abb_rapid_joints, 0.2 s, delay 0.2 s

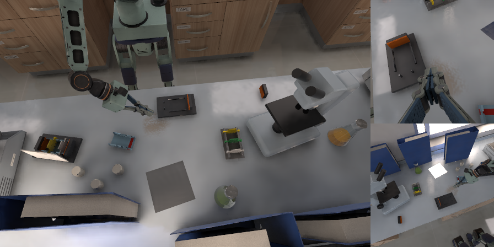R joints 17 42 3 96 48 59 51, 566 52 95, 9 67 -74, 99 -14 0, 0. Torso joints 405. Base. Camera 996 169 831, -44 4 -90, 11 99 -1
MoveAbsJ [17.2,41.6,3.2,95.9,48.1,59.4,51.4], vmax, fine, tool0;
g_MoveTo 0.0;
Set_torso [405.0];
Set_base [0.0,0.0,0.0];

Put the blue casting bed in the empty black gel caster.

MoveAbsJ [18.7,42.9,2.7,93.8,48.0,60.7,51.1], vmax, fine, tool0;
g_MoveTo 40.0;
